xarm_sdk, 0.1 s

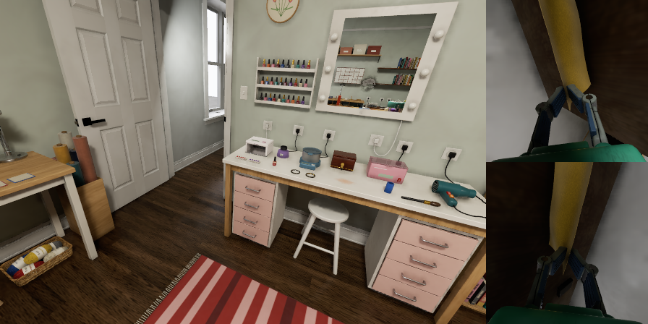R 738 5 1039, 71 2 -70, 70 1 71, 4. L 734 150 1039, 71 1 -71, -71 -2 -71, 4. Base. Camera 2959 -289 1353, -82 -41 -40, -46 89 5
right.set_servo_cartesian([737.6, 4.6, 1039.3, 134.7, -0.2, 91.0])
right.set_gripper_position(28)
left.set_servo_cartesian([734.3, 150.0, 1039.2, -134.8, -0.1, -88.9])
left.set_gripper_position(27)
base.move(0.0, 0.0, 0.0)

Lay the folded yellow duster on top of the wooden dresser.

right.set_servo_cartesian([714.5, 3.7, 1017.7, 131.6, -0.1, 91.0])
right.set_gripper_position(10)
left.set_servo_cartesian([710.4, 149.3, 1016.5, -132.1, 0.1, -88.9])
left.set_gripper_position(0)
base.move(0.2, 0.0, 0.0)
